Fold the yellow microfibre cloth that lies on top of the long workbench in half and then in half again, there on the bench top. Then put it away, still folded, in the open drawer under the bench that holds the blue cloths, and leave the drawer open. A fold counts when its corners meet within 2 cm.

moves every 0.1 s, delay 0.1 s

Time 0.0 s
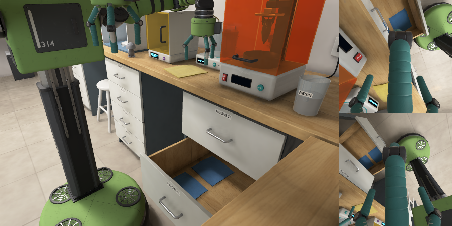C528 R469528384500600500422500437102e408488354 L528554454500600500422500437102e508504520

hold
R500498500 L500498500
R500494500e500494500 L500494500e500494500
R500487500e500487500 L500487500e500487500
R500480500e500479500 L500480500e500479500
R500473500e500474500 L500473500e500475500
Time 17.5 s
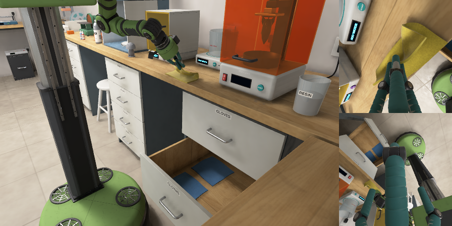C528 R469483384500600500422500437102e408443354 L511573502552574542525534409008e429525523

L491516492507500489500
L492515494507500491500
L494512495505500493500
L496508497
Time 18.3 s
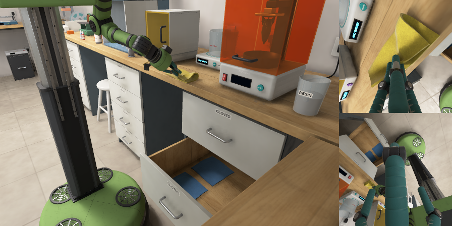C528 R469483384500600500422500437102e408443354 L508579499562562549529539413008e422527517

hold
L501500500500500500510
L501499500500500500504
L500498500500500500509
L496496497498500502500
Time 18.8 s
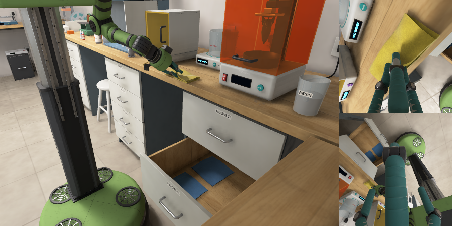C528 R469483384500600500422500437102e408443354 L508579499562562549529539413018e423527517

L491494493497499504508
L485493489494499507500
L483493487493499510504
L487493490490500513500e502498505
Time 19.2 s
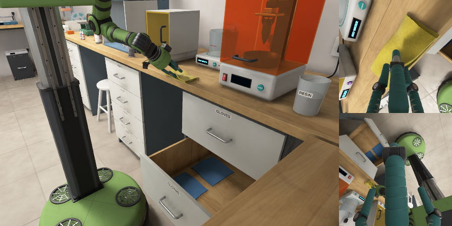C528 R469483384500600500422500437102e408443354 L506578498560564548529538412028e421527517

L493494495488500516503e510498509
L500495499487500517500e516498512
L505496502487500517500
L506496503489500514500
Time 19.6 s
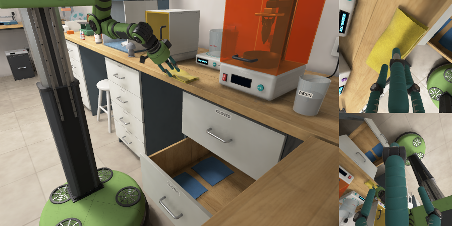C528 R469483384500600500422500437102e408443354 L502575495549578539524531408035e423526519

L505497502492500511500
L503497501495500507500
hold
hold
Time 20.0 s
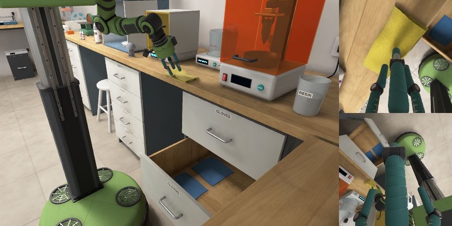C528 R469483384500600500422500437102e408443354 L504575496538587531520525405035e428526522

hold
hold
L500500500499498500503
L500500499497495500500
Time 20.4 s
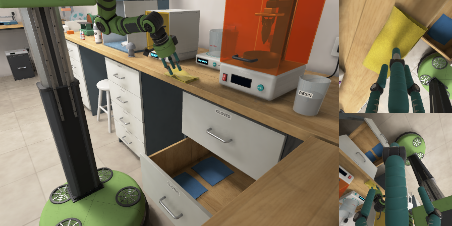C528 R469483384500600500422500437102e408443354 L504574496536588530520524405035e428526522

L500499499495491500500
L500498498493487501500
L500498497491483501500
L501497496489481502504
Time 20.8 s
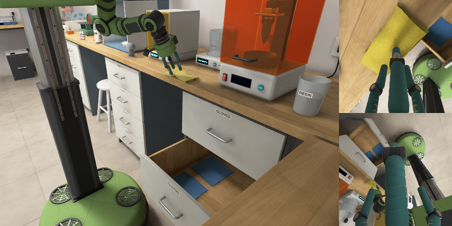C528 R469483384500600500422500437102e408443354 L504574495533590528529519406038e428528520

L501497496488479502500
L501497496488479502500
L501497497488478501500
L501497497489479501503
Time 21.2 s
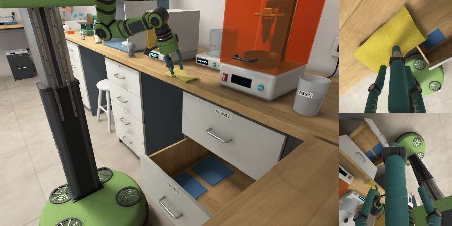C528 R469483384500600500422500437102e408443354 L505573494526594523549508413042e429532514

L501497497490480501500
L501497496491483502500
L501498497493486501500
L501498498495490501500
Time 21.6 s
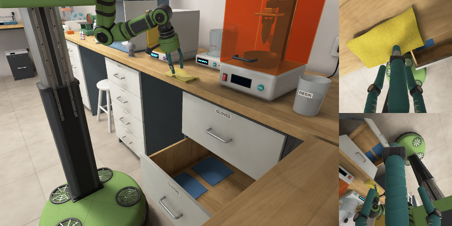C528 R469483384500600500422500437102e408443354 L505572493521596517566499425045e430536507

Le502502498
hold
L500500500499499500500
hold
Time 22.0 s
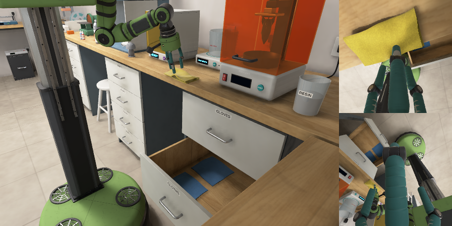C528 R469483384500600500422500437102e408443354 L505572493519597515571497430045e431537505

hold
hold
L505501498500501503500
L512503495499503506500
L523506490498505510500
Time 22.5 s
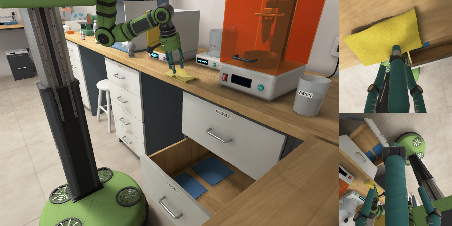C528 R469483384500600500422500437102e408443354 L505572493519597515571497430045e431537505

L531508486497507513500
L536510484497508516500
L535510484497508517500e566498500
L529509487497507514500e555493505
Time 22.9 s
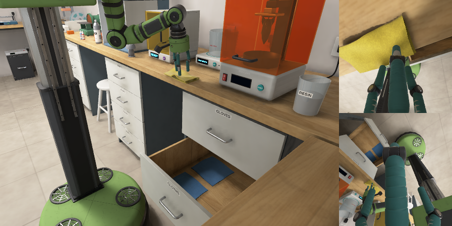C528 R469483384500600500422500437102e408443354 L513574489507599511567504426045e446540504

L521509490498505510500e541491508
L514511494e524493507
L509514495499501503500e514495506
L506516497
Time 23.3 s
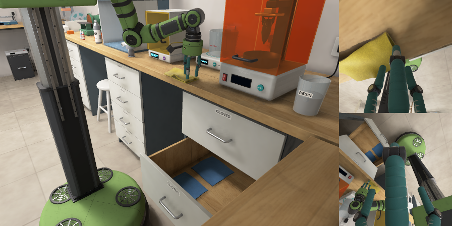C528 R469483384500600500422500437102e408443354 L521577486494599509561510421045e461537506

L503517497
L502513499
hold
hold
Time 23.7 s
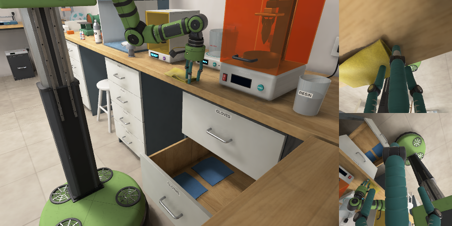C528 R469483384500600500422500437102e408443354 L523582485493599508561511421045e463537506

hold
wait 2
L500502500
L500503500
L500504500500501499500
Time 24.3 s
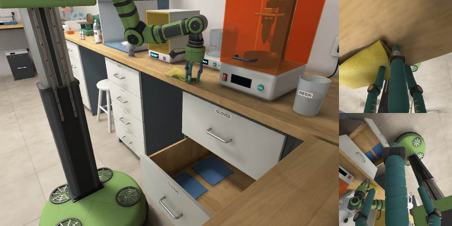C528 R469483384500600500422500437102e408443354 L523583485493599509561511421045e463537506

hold
L499503501500501500491
L498503503
L497503504500501501482
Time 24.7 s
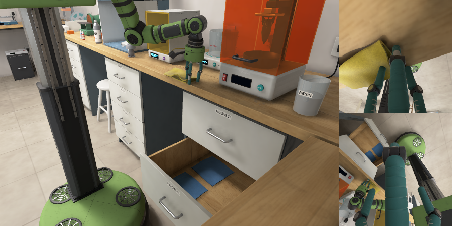C528 R469483384500600500422500437102e408443354 L523583485494599509560511421045e463537506

L496503506501500501500
L495502507501500501490
L495503507501500501490
L495503508501500502490
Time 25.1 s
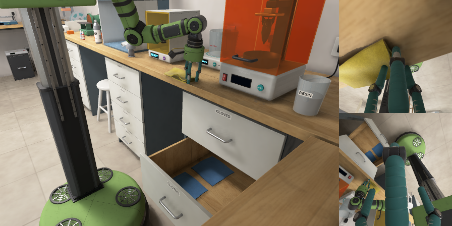C528 R469483384500600500422500437102e408443354 L522583486493599510560512421035e462537507

L495503507502500502490
L496503507502500502490
L497504505502500501490
L498504504502500501490
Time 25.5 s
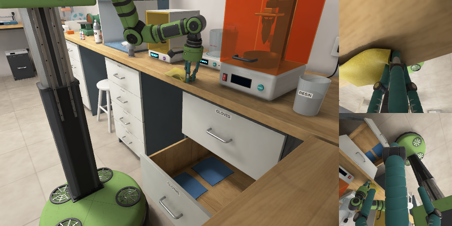C528 R469483384500600500422500437102e408443354 L520583488491599511559514421020e462536508

L499504502501500500492
L499504502500500501493
L499504501500500500494
L499504501500500500495
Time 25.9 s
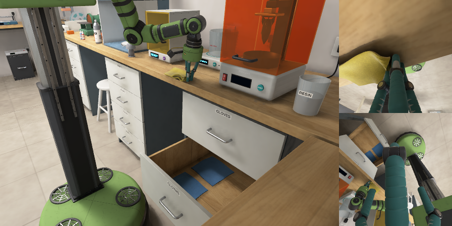C528 R468483384500600500422500437102e408443354 L520583488491599513559516421009e462536508

L499504501500500500495
hold
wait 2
L498496503497500499500e495496510
L496489506495500496500e490491520
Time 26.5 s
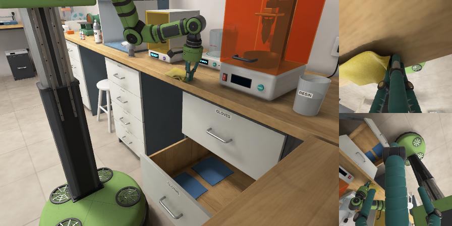C528 R469483384500600500422500437102e408443354 L520583489491599513559516421009e462536508

L493480510491500493500e482486530
L490474513489500491500e476483534
L490474512489500492500e475484531
L491478510491500493500e478486525
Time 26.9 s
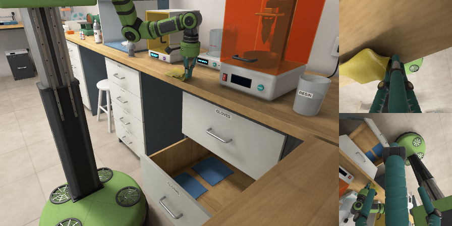C528 R469483384500600500422500437102e408443354 L519578491497600506560507420009e457533516

L495486506e486490515
Le492495508
L500498501499500499500
hold
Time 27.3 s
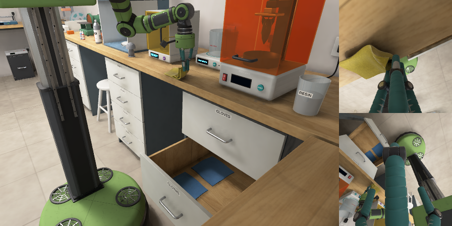C528 R469483384500600500422500437102e408443354 L516572493503600498560497420008e452529522

hold
hold
hold
L498497503498500498500
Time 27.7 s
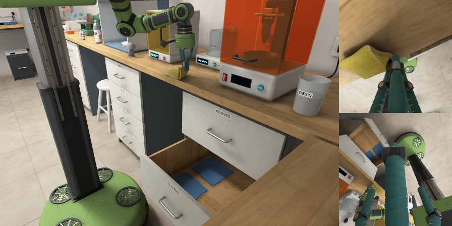C528 R469483384500600500422500437102e408443354 L516572494503600498560496420008e451529522

L495493507495500496500
L490487513491501492500
L485484518488501489500
L482485523485501486500
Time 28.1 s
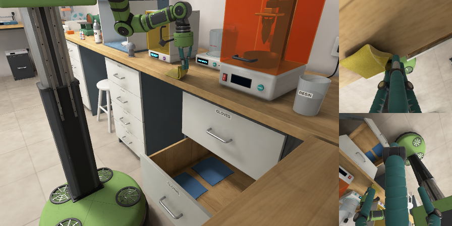C528 R469483384500600500422500437102e408443354 L515571495507600494560491421008e447529523

L480488526483500485500
L480493526482500485500
L481498526482500485500
L482504525482500484500
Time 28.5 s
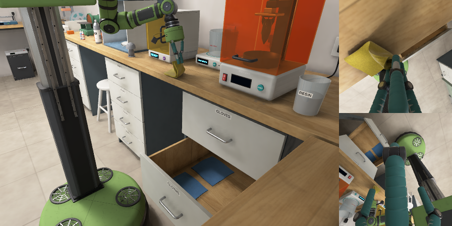C528 R469483384500600500422500437102e408443354 L509567502521595477556469424008e429526523

L483509524482499484500
L485514522482499484500
L486518519483499484500
L488520516483499485500
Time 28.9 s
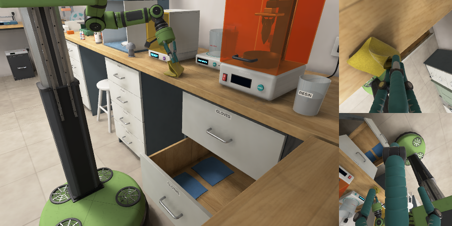C528 R469483384500600500422500437102e408443354 L503569509536584459549446432008e414523518

L491520513485499486500
L494517509487499489500
L496513507491499491500
L497508504
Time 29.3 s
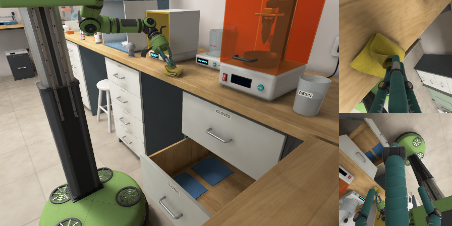C528 R469483384500600500422500437102e408443354 L500575514549569447540428443008e411524512

hold
L499502501499500499500
hold
hold
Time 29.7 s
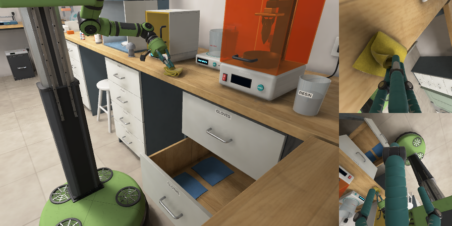C528 R469483384500600500422500437102e408443354 L499576515552564444537424447008e411525511

hold
L500499500500500500510
L499498501500500500516
L496496504
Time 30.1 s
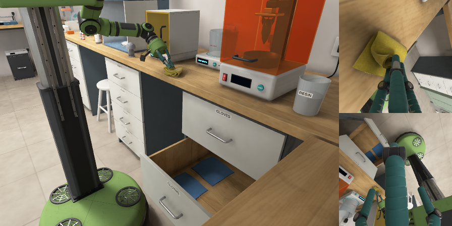C528 R469483384500600500422500437102e408443354 L499577515552564444537424447009e411525511

L493495507500500500507
L488493512
L484492515500500501504
L484492514502499503500
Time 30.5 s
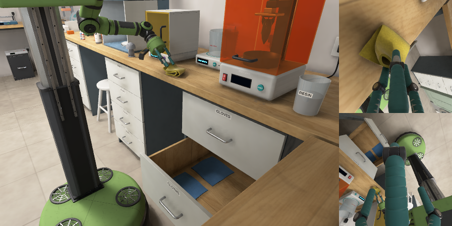C528 R469483384500600500422500437102e408443354 L497575517552564444537424447031e410524512

L487493510505496506508
L492494506509494509500
L494495503512491512507
L496495501514490515500
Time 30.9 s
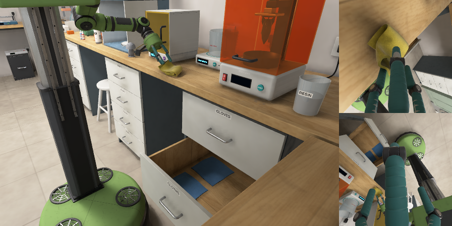C528 R469483384500600500422500437102e408443354 L493573520550571450544429444043e406521513

L496495500515488516508
L497495497516488516500
L498495495516488516509
L500496491515486514500
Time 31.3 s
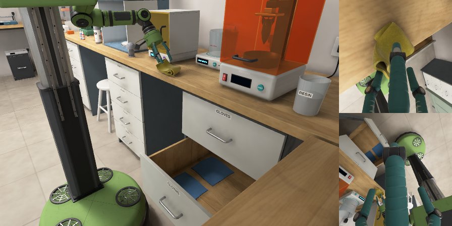C528 R469483384500600500422500437102e408443354 L492571520541585468562448441058e403518513

L502496488514484513509
L504497483513482511500
L505497480512480511509
L506497478512480510500
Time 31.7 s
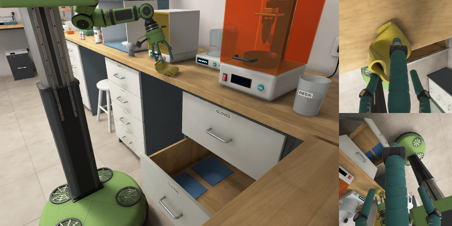C528 R469483384500600500422500437102e408443354 L492570516532594487577467446076e404520512

L507497477512480510507
L507497478512481510500
L507498479511483509503
L505498484509486507500
